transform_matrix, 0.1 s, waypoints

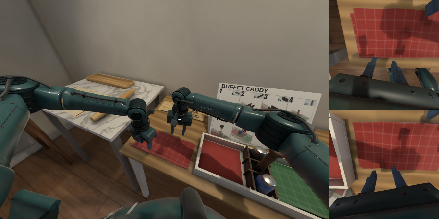R 496 24 70, -4 -1 -100, -2 100 -1, 42. L 400 163 68, 6 -2 -100, -44 -90 -1, 42. Base. Camera 114 17 505, 78 16 -61, 20 -98 0
right matrix: -0.999 -0.021 -0.040 0.496 -0.021 1.000 -0.008 0.024 0.040 -0.007 -0.999 0.070; gripper: 0.042
left matrix: 0.898 -0.436 0.056 0.400 -0.436 -0.900 -0.017 0.163 0.058 -0.009 -0.998 0.068; gripper: 0.042
base: 0.000 0.000 0.000

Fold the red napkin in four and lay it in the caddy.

right matrix: -0.979 0.198 -0.048 0.506 0.198 0.980 0.015 0.077 0.050 0.005 -0.999 0.040
left matrix: 0.970 -0.238 0.052 0.401 -0.238 -0.971 -0.012 0.107 0.053 -0.001 -0.999 0.038
